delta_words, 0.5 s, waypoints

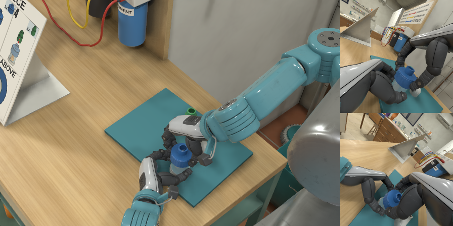R 96 914 698, -1 100 0, -73 -1 69, 43, tips 14 15 124, 22 72 125, 4 73 125. L 96 954 698, 74 35 58, 61 0 -79, 36, tips 15 -19 125, 21 -69 125, 4 -72 125. Base. Camera 993, 6 74 67, 100 -8 0

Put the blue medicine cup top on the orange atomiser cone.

R left 1 down 4 away 2 cw 26 close 15t503522496i499488498m501494499 L down 1 tipaway 0 close 15t504479495i499513497m500509498 B500500500
